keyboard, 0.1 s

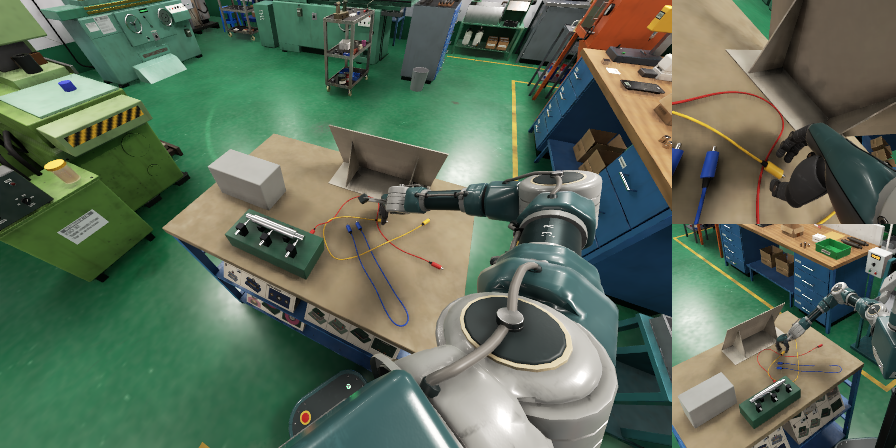R 177 657 541, -1 100 -2, 15 2 99, 31, tips 14 24 125, 24 70 126, 6 70 125, -10 40 66, -22 39 59. Base. Head -30 52. Camera 687, 0 79 61, 100 0 0

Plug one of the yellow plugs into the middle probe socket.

> f2
